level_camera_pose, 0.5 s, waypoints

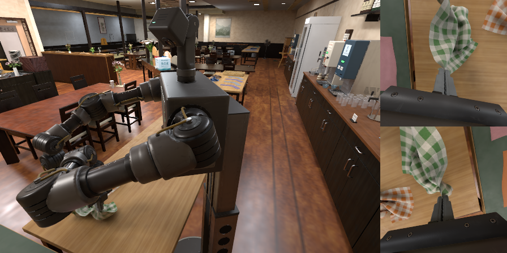R -565 689 644, 1 100 -1, -45 0 -89, 2. L -390 690 577, -12 99 5, 51 1 86, 2. Base. Camera 841, 0 45 89, 100 0 0
R359672411501600499455500411002 L403673394488599505551501586002 B500500500

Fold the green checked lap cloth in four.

R361657408505600497448500415002 L407657380495600503552500585000
